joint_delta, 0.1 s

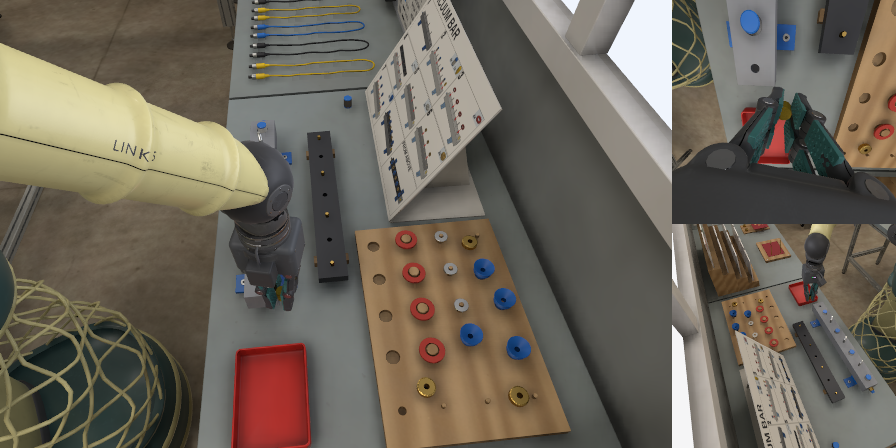R joints 161 26 -5 125 -39 -39 -31, 571 -381 104, 0 0 -100, 75 -66 1, 13. Torso joints 529. Camera 485 -692 668, 31 52 -80, 84 -54 -3

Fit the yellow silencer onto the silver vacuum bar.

R493483533530499518510487 T501
